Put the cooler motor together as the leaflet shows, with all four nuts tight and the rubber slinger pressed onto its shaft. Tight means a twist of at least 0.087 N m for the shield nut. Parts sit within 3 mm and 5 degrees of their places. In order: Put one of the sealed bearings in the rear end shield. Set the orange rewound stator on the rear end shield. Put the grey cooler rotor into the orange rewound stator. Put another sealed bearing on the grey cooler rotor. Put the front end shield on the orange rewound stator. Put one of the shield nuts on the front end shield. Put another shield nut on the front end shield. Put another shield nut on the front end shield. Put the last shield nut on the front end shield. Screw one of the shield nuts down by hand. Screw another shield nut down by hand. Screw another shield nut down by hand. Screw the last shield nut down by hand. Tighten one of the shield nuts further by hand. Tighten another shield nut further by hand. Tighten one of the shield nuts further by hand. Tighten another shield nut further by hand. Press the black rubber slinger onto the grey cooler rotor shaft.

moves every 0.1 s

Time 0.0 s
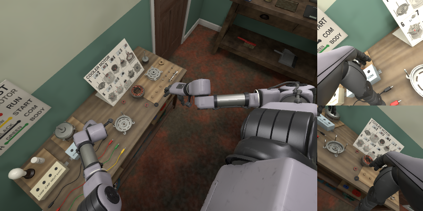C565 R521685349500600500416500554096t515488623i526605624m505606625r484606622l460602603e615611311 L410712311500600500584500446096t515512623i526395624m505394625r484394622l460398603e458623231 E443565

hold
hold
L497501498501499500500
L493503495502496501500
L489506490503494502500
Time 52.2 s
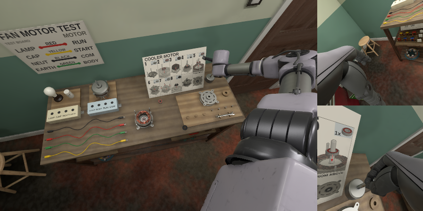C565 R589691400501600490552508585000t513543623i521548622m505560626r488542556l472540551e612590328 L423689164500600500591500458096t515512623i526395624m505394625r484394622l460398603e494608097 E443565

R457503464489481502500
R458505466490482502500
R458506467492482502500t509536478m500472483r500501500l500501499
R456506467493481503500
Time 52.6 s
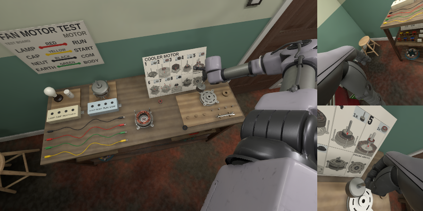C565 R572693384503597478527520594000t513543623i521548622m505560627r488542556l472540551e612589329 L423689164500600500591500458096t515512623i526395624m505394625r484394622l460398603e494608097 E443565

R454505468493480503500
R453503469494479503500
R454502469495480504500
R454500469496480504500
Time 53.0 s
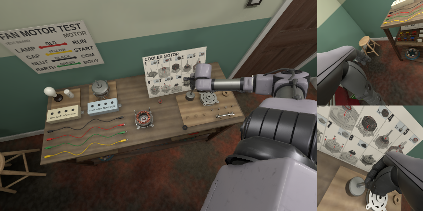C565 R552695370507596471498529596000t513542623i521548622m505560627r488543556l472540550e613608318 L423689164500600500591500458096t515512623i526395624m505394625r484394622l460398603e494608097 E443565

R453499470496479504500
R451498471497478505500
R451497472498478505500
R451495473500478505500
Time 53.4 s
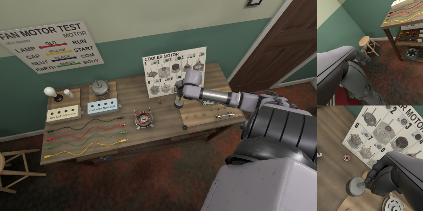C565 R532695357510595470466531589000t513542623i521548622m505560627r488543556l472540550e604628306 L423689164500600500591500458096t515512623i526395624m505394625r484394622l460398603e494608097 E443565

R451493474501478505500t510536479m500471482
R451491476501477506500
R449488477502476507500
R449487479504476507500
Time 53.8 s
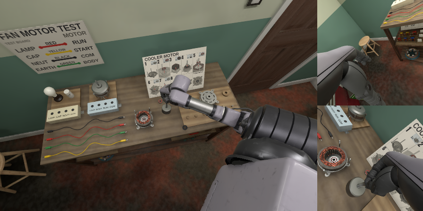C565 R511693347512597477436525573000t513542623i521547622m505560626r488543556l472540550e589642294 L423689164500600500591500458096t515512623i526395624m505394625r484394622l460398603e494608097 E443565

R450486480505476507500
R450484482507476508500
R448482486509475509500
R454486490509478508500
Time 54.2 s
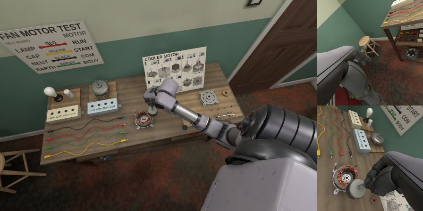C565 R489687339506599491412510547000t513542623i521547622m505560626r488543556l472540550e571651285 L423689164500600500591500458096t515512623i526395624m505394625r484394622l460398603e494608097 E443565

R463492493508483507500
R477497495505489505500
R491498498502495502500
hold
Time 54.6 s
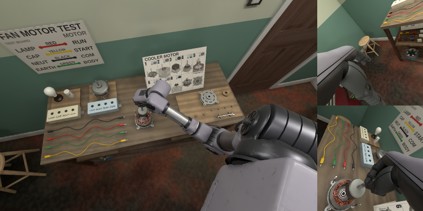C565 R478686337501600500405501531000t514542623i521547622m505560626r488543556l472540550e562652281 L423689164500600500591500458096t515512623i526395624m505394625r484394622l460398603e494608097 E443565

hold
hold
R499500496502500501500
R498501491504500501500t510536478m500471481
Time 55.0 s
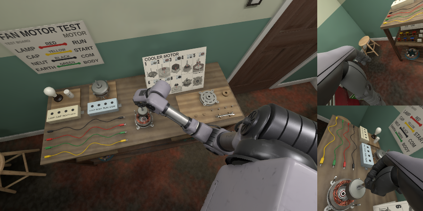C565 R478686337500600501405500531000t514542623i521547622m505560626r488543556l472540550e562653280 L423689164500600500591500458096t515512623i526395624m505394625r484394622l460398603e494608097 E443565

R498503488505500500500
R498504489505500500500
R499511494
R500518498
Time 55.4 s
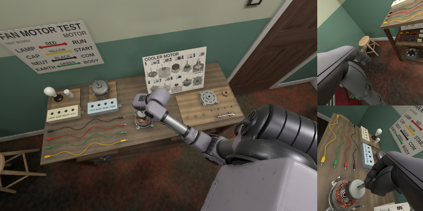C565 R477689333500600507405498531000t514542623i521547622m505559626r488543556l472540550e560654271 L423689164500600500591500458096t515512623i526395624m505394625r484394622l460398603e494608097 E443565

R500519500
R499515501
R499508501
hold
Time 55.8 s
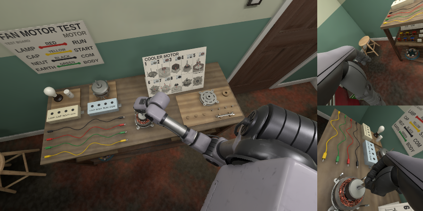C565 R477697333500600506405498531000t514542623i521547622m505559626r488543556l472540550e560654270 L423689164500600500591500458096t515512623i526395624m505394625r484394622l460398603e494608097 E443565

hold
Rt511536479m500471480
hold
hold
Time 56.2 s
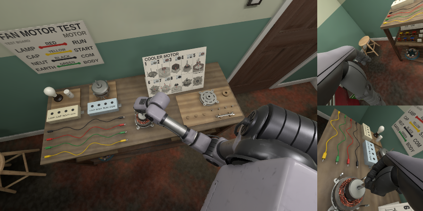C565 R477697333500600507405498531000t514542623i521547622m505559626r488543556l472540550e560654270 L423689164500600500591500458096t515512623i526395624m505394625r484394622l460398603e494608097 E443565

R499497501t507539475m500474483
hold
Rt509539476m500473482
hold
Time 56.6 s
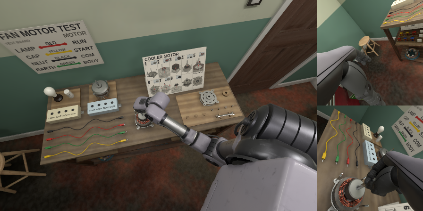C565 R477697333500600507405498531000t513542623i521547622m505560626r488543556l472540550e560654270 L423689164500600500591500458096t515512623i526395624m505394625r484394622l460398603e494608097 E443565

hold
R501500499503500501500
R503503498504500503500
R503505498503500502500
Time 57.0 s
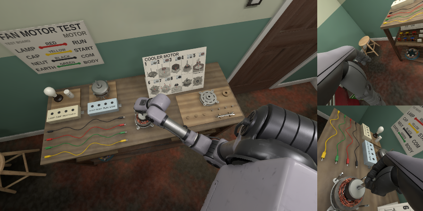C565 R477698332498600509405495531000t513542623i521547622m505560626r488543556l472540550e562654268 L423689164500600500591500458096t515512623i526395624m505394625r484394622l460398603e494608097 E443565

R501506500
R499506501
R499505501
R500503501
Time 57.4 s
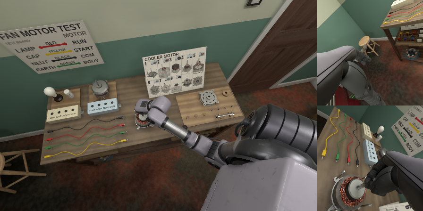C565 R478701332498599511405495530000t513542623i521547622m505560626r488543556l472540550e562654268 L423689164500600500591500458096t515512623i526395624m505394625r484394622l460398603e494608097 E443565

R500502500
R500500500
hold
hold
